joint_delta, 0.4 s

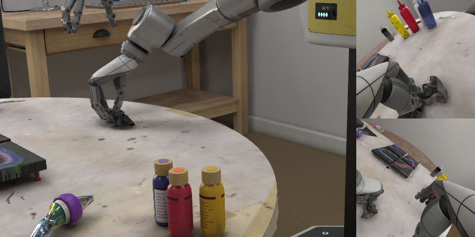R joints 19 88 -5 129 70 -74 47, 548 -439 213, 0 0 -100, 100 0 0, 104, tips 9 -10 133, 25 112 135, 7 113 135, -11 113 131. L joints 92 0 -97 76 52 -55 84, 606 -297 17, 0 0 -100, -87 50 0, 0, tips 17 -43 135, 26 -56 136, 5 -53 136, -11 -52 131. Torso joints 590. Camera 1280 832 357, -59 -76 -26, -78 62 -5

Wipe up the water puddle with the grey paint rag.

L497493503457519519463501t503474488i495517493m500510495r500500500
